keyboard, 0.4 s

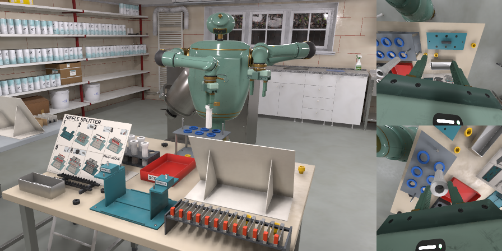R 115 354 1651, 0 100 0, 33 0 -95, 41. L 360 287 1631, 0 100 0, 79 0 -62, 58. Base. Camera 663, 0 27 96, 100 -1 0

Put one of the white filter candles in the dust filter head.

R> d10 f21 x5
